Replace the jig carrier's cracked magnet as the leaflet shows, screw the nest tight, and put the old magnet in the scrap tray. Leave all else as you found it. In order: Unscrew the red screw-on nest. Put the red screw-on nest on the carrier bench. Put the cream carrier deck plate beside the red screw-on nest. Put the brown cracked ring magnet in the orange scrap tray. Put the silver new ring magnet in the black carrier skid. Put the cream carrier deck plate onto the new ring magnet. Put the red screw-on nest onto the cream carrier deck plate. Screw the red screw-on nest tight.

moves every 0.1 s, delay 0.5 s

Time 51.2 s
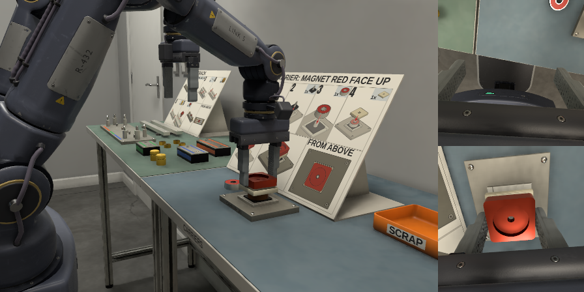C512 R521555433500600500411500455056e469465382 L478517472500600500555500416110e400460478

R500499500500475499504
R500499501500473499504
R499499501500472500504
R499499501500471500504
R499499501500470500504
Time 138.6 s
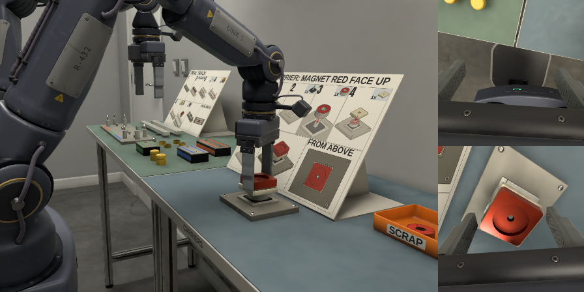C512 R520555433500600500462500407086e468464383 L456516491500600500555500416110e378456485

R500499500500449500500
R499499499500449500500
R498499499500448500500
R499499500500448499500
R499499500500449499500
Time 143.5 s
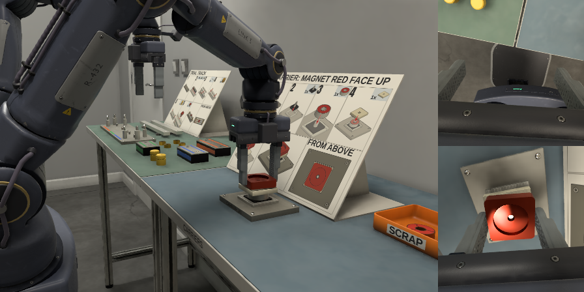C512 R521555432500600500597500523056e475469375 L456516491500600500555500416110e378456485

R499501500500551500500
R499501500500551500500
R499501500500552500500
R500501500500551500500
R500501500500552500500
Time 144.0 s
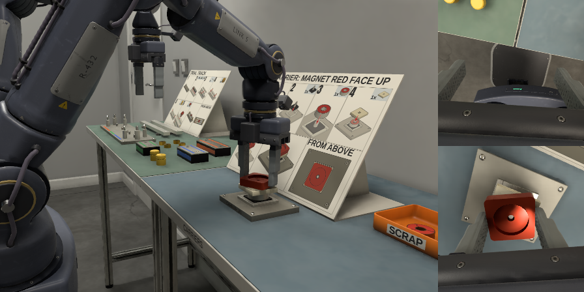C512 R521555432500600500574500432056e472467378 L456516491500600500555500416110e378456485

R499501500500551500500
R499501500500552500500
R499501500500552500500
R499500500500547500500
R499500500500530500500
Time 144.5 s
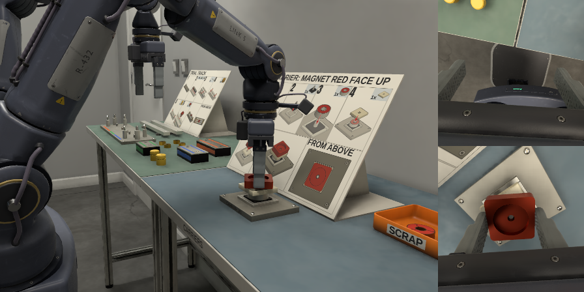C512 R521555433500600500485500401056e469465382 L456516491500600500555500416110e378456485

hold
hold
hold
R499500500500500500530
hold
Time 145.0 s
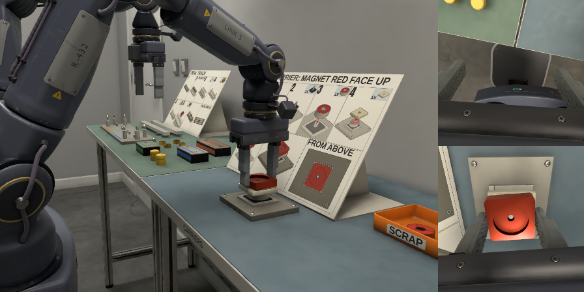C512 R521555433500600500412500452056e466464386 L456516491500600500555500416110e378456485

hold
hold
hold
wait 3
R499499500500488500500
R499500500500467500500
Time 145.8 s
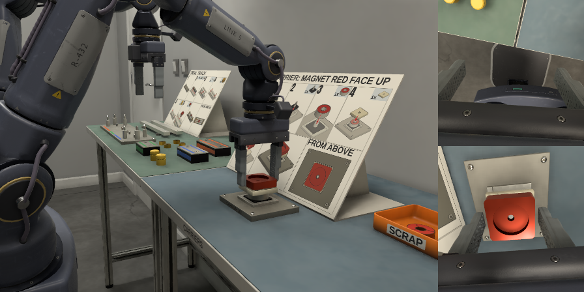C512 R521555433500600500411500455073e466464387 L456516491500600500555500416110e378456485

R500500499500453500500
R499499499500450500500
R499499500500449500500
R498499500500448500500
R499499500500448500500
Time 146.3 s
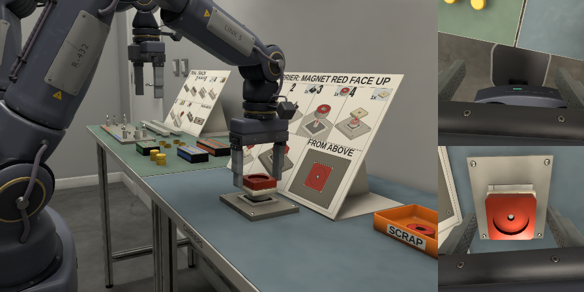C512 R521555433500600500418500443086e466464387 L456516491500600500555500416110e378456485

R499499499500449500500
R499500499500449500500
R499499500500448500500
R500499500500448500500
R500499500500448500500
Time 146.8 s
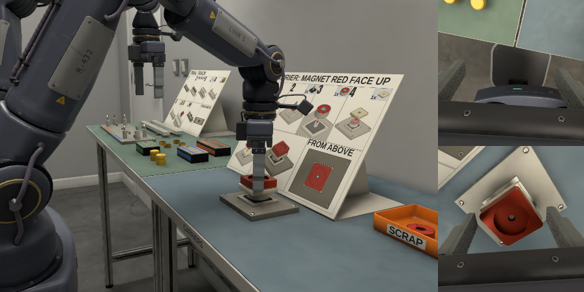C512 R520555433500600500500500400086e469465382 L456516491500600500555500416110e378456485

R499499499500448500500
R499499500500448500500
R499499500500448500500e508506491
R498500500501449500500
R498500500500449500500
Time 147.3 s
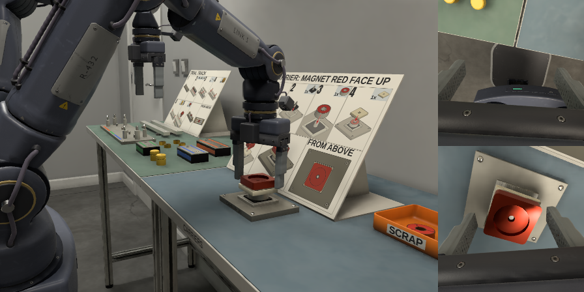C512 R521555432500600500583500445086e472467379 L456516491500600500555500416110e378456485

R499499500500449500500
R500499500500449500500
R500499500500448500500
R499499500500449500500
R499499500501449500500
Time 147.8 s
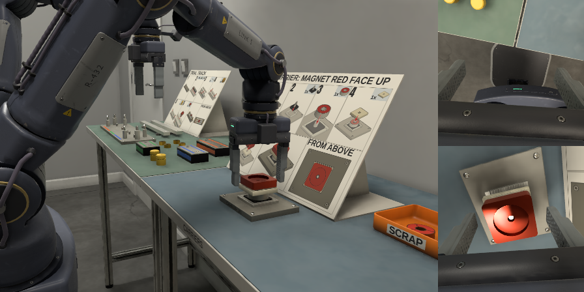C512 R521555432500600500592500539086e476469374 L456516491500600500555500416110e378456485

R499499500501449500500
R499499500500449499500
R499500500500460499500
R498500500500481500500
R499499499
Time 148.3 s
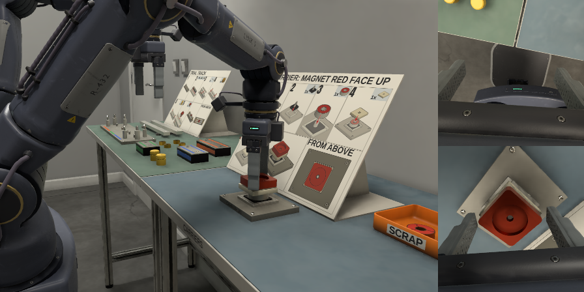C512 R521555433499600500519500598086e479472371 L456516491500600500555500416110e378456485

hold
hold
R499499500500501500460
R499499500500500500460
R499499500500500500460
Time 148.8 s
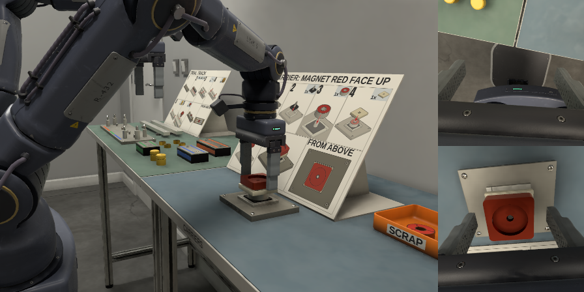C512 R521555433500600500454500589086e481475368 L456516491500600500555500416110e378456485

hold
R499499500500500500460
R499499500500500500460
R499500501500500500460
R499500500500500500490
R499500500500500500490
R499500500500500500490
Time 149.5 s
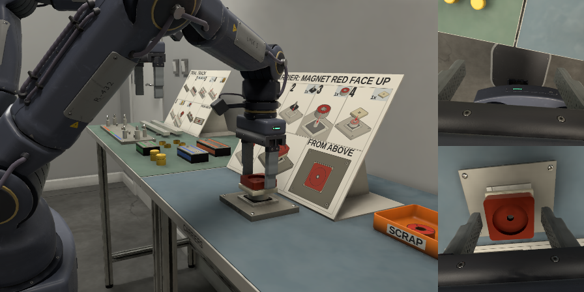C512 R521555433500600500455500589066e481475368 L456516491500600500555500416110e378456485

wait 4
R499500501500522500500
R499500501500544500500
R498500500500552500500
R498500500500551500500
R499500500500552500500
R499500500500552500500
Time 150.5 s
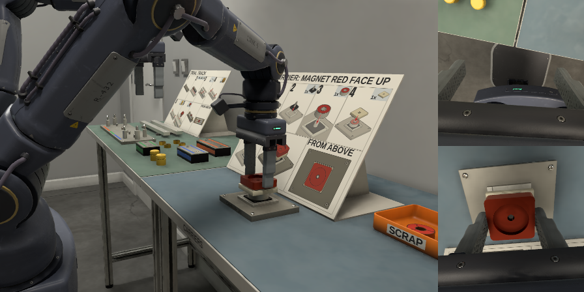C512 R521555433500600500459500591056e481475368 L456516491500600500555500416110e378456485

R499500500500552500500e497497506
R499500501500551500500
R499500501500551500500
R499501501500552500500
R499501501500552500500
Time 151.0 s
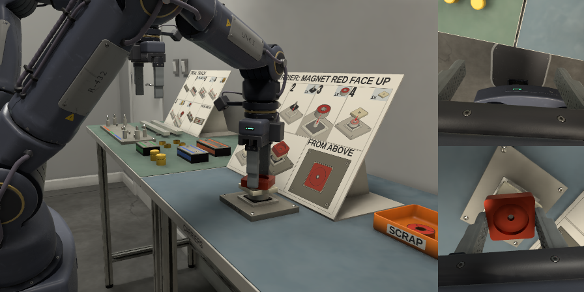C512 R521555432500600500552500586056e478471372 L456516491500600500555500416110e378456485

R499501501500551501500
R499501501500552501500
R499501501500552500500
R499501501500551500500
R499501501501552500500
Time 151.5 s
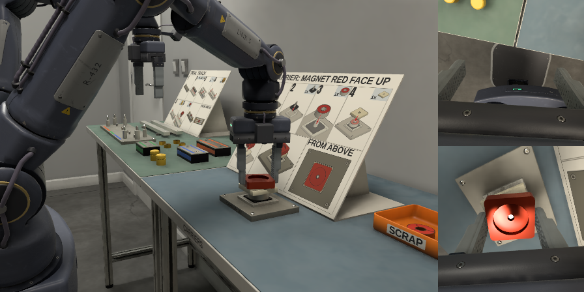C512 R521555432500600500600500505056e475469375 L456516491500600500555500416110e378456485

R499501500501552500500
R499501500500551500500
R499501500500552500500
R499501500501552500500
R500501500501551500500
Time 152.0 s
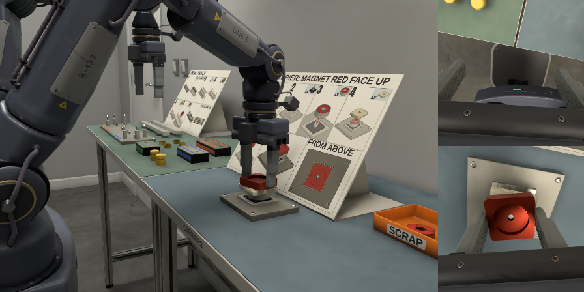C512 R521555432500600500559500419056e472467379 L456516491500600500555500416110e378456485

R500501500500551500500
R500501500500552500500e497499506
R499501500501548500500
R499501500501529500500
R499501500500511500500
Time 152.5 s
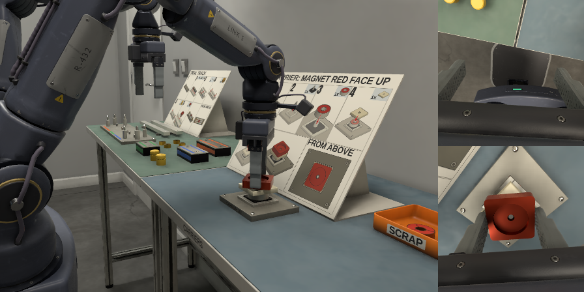C512 R521555433500600500466500406056e468465383 L456516491500600500555500416110e378456485

hold
hold
R499499500500500500500
hold
hold
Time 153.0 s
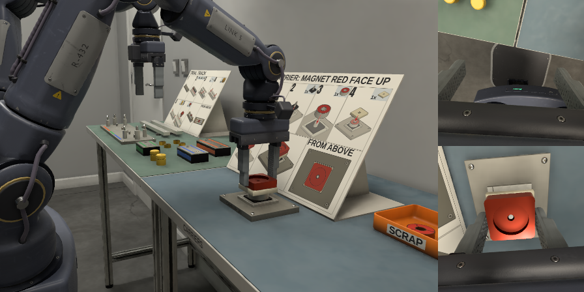C512 R521555433500600500411500455056e466464387 L456516491500600500555500416110e378456485

hold
R499499500500500500530
hold
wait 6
R499500499500498500500
R499500499501482500500
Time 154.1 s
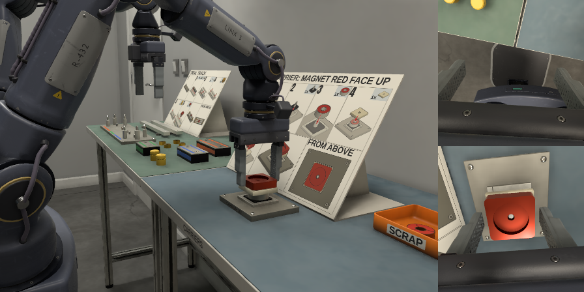C512 R521555433500600500410500456076e466464387 L456516491500600500555500416110e378456485

R500500500501461500500
R500500500500451499500
R499500500500449499500
R499499499500449500500
R499499499500449500500
R499499500500450500500
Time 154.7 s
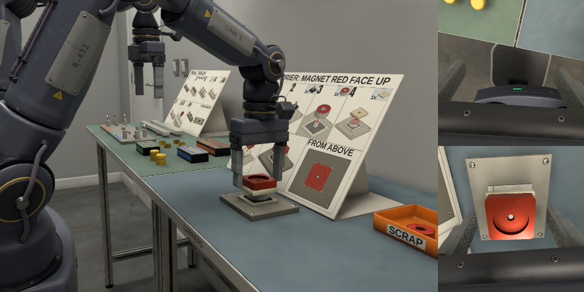C512 R521555433500600500416500445086e466464386 L456516491500600500555500416110e378456485

R498500500500448500500
R499500499500448500500
R499499499500447500500
R500499500500448500500
R499499500500449500500
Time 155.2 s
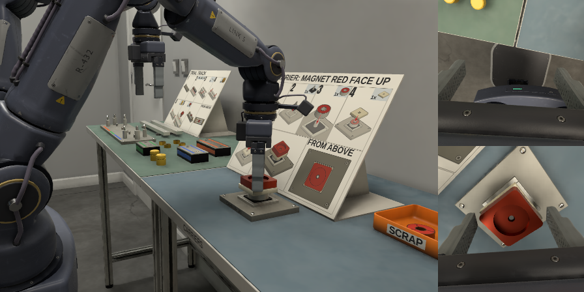C512 R521555433500600500496500400086e469465382 L456516491500600500555500416110e378456485

R499499500500448500500
R499499500500449499500
R498499500500448499500
R498499500500450500500
R499500500500450500500
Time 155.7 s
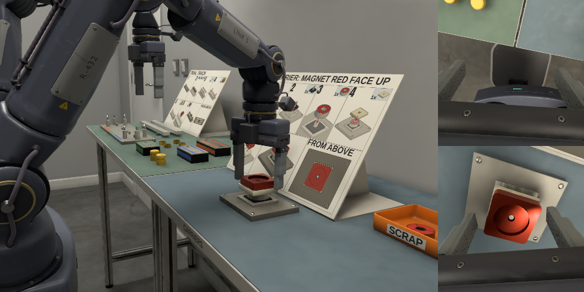C512 R521555433500600500581500441086e472467378 L456516491500600500555500416110e378456485

R500500500500448500500
R499500500500448500500e509508492
R499499499500449500500
R499499499500448500500
R499499500500448500500
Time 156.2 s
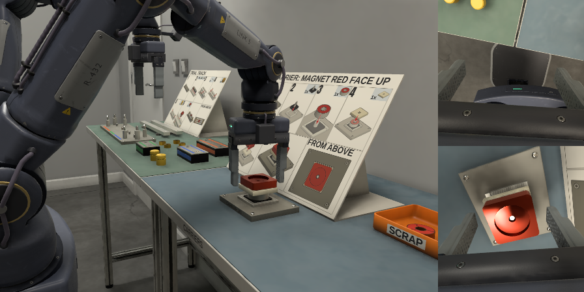C512 R520555433500600500594500535086e475469375 L456516491500600500555500416110e378456485

R499499501500448500500
R499499501501450500500
R499499500501466500500
R499499499500487499500
hold
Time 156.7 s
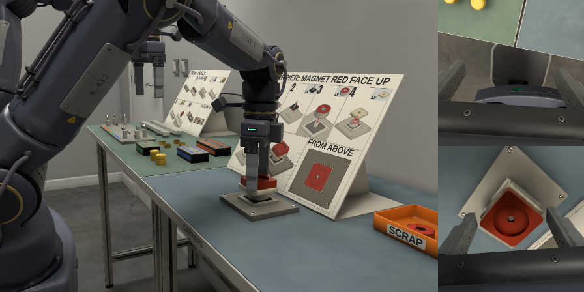C512 R521555433500600500523500597086e479473371 L456516491500600500555500416110e378456485

hold
R499499500500501500460
R499499500500500500460
R499499500500500500460
hold
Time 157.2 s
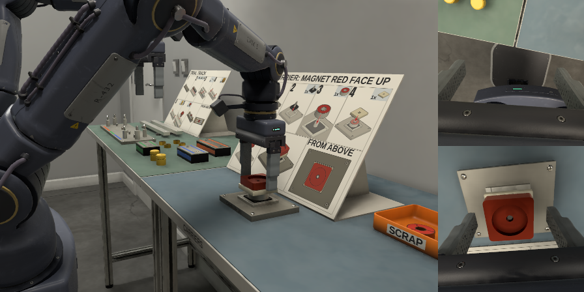C512 R521555433500600500455500589086e481475368 L456516491500600500555500416110e378456485

hold
R499500500500500500460
R499500500500500500460
R498500500500500500490
R498500500500500500490
R499500500500500500490
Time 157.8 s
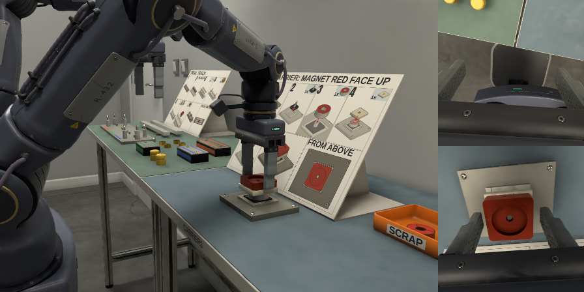C512 R521555433500600500455500589063e481475368 L456516491500600500555500416110e378456485

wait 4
R498500501500519500500
R498500501500539500500
R498500501500547500500
R498500500500548500500
R498500500500548501500
R498500500500547501500
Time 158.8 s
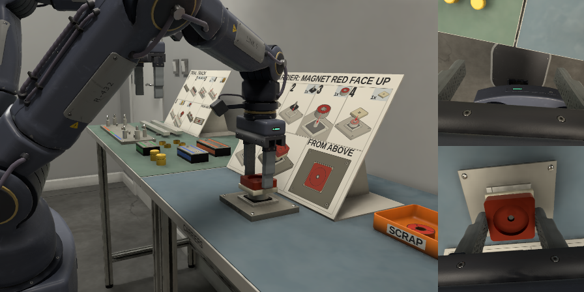C512 R521555433500600500458500591056e481475368 L456516491500600500555500416110e378456485

R498500500500548501500
R498500500500547501500
R498500500500547501500
R498501500500546501500
R498501500500548501500
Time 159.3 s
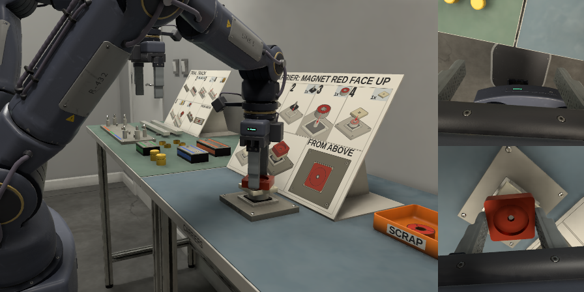C512 R521555433500600500543500590056e478472371 L456516491500600500555500416110e378456485

R498501500500548501500
R498501500500548501500e499499505
R499500500501546501500
R499500500501546501500
R498500500501547501500
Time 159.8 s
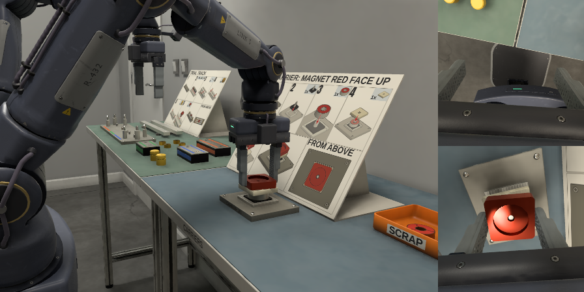C512 R521555433501600500597499523056e475469375 L456516491500600500555500416110e378456485

R498500500500546500500
R498501500500547500500
R498500500501547500500
R499500500501547501500
R499500500501547501500
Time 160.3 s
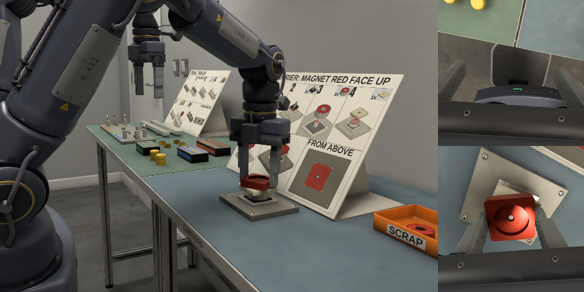C512 R521555433500600500579500438056e473467378 L456516491500600500555500416110e378456485

R499500500501544500500
R499500500501527500500
hold
hold
hold
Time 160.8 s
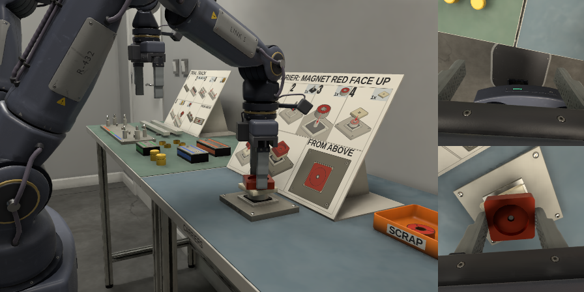C512 R521555433500600500501500400056e470465382 L456516491500600500555500416110e378456485

R499500500500505499500
R499500500500511499500
R499500500501513500500
R499500500501514500500
R499500500501514500500
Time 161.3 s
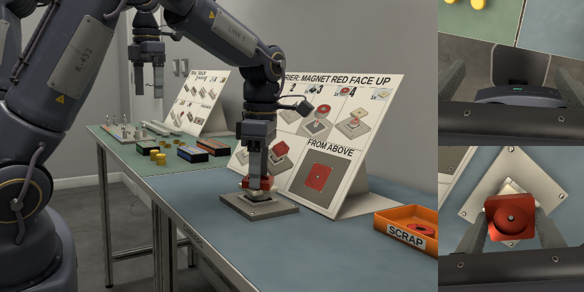C512 R521555433500600500468500405056e469465383 L456516491500600500555500416110e378456485

R499501500501513500500
R499500500500513500500
R499500500500514500500
R499500500501513500500
R499500500501513499500
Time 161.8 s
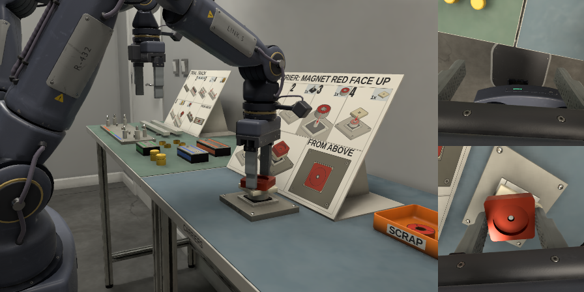C512 R521555433500600500448500414056e468464384 L456516491500600500555500416110e378456485

R498500500501514499500
R499500500500514500500
R499501500500513500500
R499501501501514500500
R499500501500514500500
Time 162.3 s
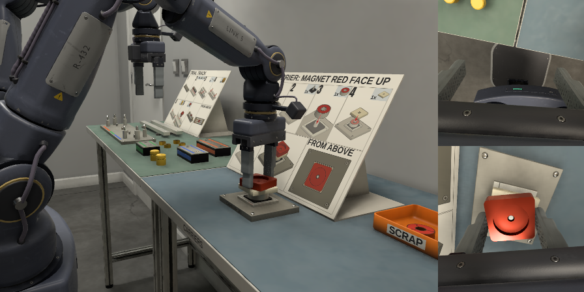C512 R521555433500600500429500430056e467464386 L456516491500600500555500416110e378456485

R499500500500513500500
R499500500501514499500
R499500500501514499500
R499500500500510500500
R499500500500506500500
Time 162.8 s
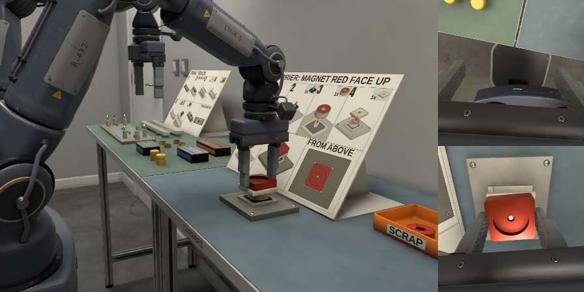C512 R521555433500600500413500451056e466464387 L456516491500600500555500416110e378456485

R499500501500505500500
R499499500500500500500
hold
hold
hold
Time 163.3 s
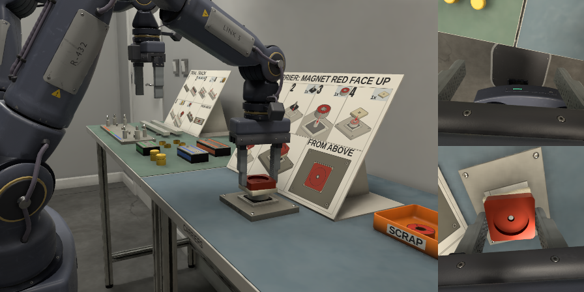C512 R521555433500600500404500471056e465463388 L456516491500600500555500416110e378456485

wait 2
R499499499500501500500
R499499499500502500500
R499499499500503500500
R499499500500503500500
R499498500500503500500
hold
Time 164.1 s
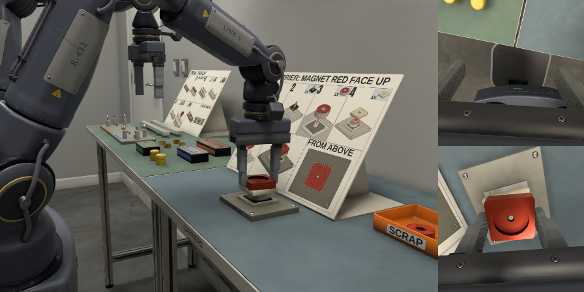C512 R521555433500600500404500472056e465463388 L456516491500600500555500416110e378456485

hold
hold
hold
hold
hold
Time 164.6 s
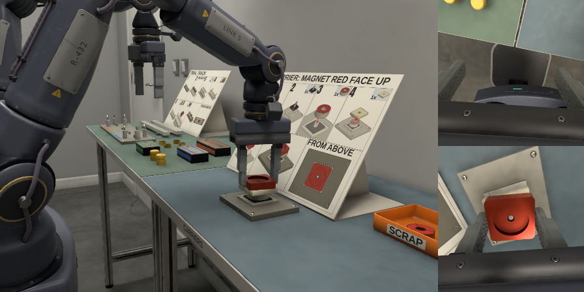C512 R521555433499600500403500475056e465463388 L456516491500600500555500416110e378456485

R499497500
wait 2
R499497499500502500500
R499497499500503499500
R499497499500503499500
R499497499500503500500
R499498500500504500500
hold
R499498500500503500500
R499498500500504500500
R499498500500504500500
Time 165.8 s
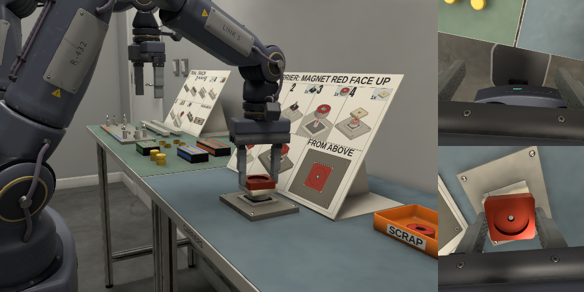C512 R521555433500600500403500477056e465463388 L456516491500600500555500416110e378456485

R499498500500503500500
hold
hold
hold
R499498500500503500500
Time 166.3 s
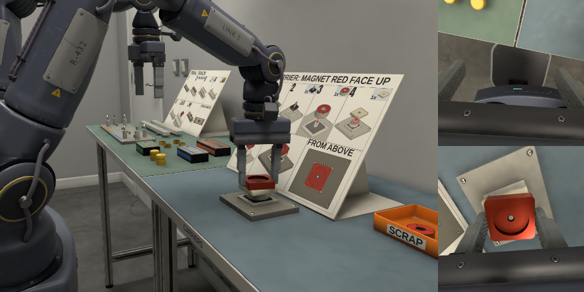C512 R521555433500600500402500482056e465463389 L456516491500600500555500416110e378456485

R499498500500504500500
R499498500500504500500
R499498500500505500500
R500498500500505500500
R500498500500505500500
R499498500500505500500
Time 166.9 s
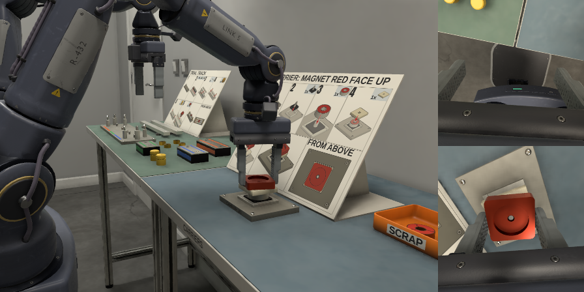C512 R521555433500600500401500485056e465463389 L456516491500600500555500416110e378456485

R499498500500505500500
R499498500500505500500
R499498500500505500500
R499498500500505499500
R499498500500505499500
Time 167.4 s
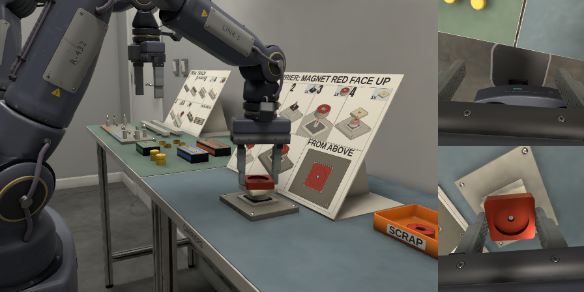C512 R521555433499600500400499491056e464463389 L456516491500600500555500416110e378456485

hold
R499498500500504500500
hold
hold
R499498500500503500500
